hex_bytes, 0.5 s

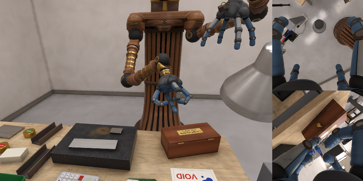R 171 369 662, 12 67 -74, 10 -74 -66, 14, tips 0 0 179, 34 0 132, 0 34 132, -34 0 132. L 434 88 800, 0 100 0, -99 0 14, 195, tips 0 110 179, 110 0 179, 0 -110 179, -110 0 179. Camera 484, -1 37 93, 100 3 0

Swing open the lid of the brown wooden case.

8B8647B937AF7FF7FFEDC800800800800800800800800800800800800800800800800800800000800800800800800800800800800800800800
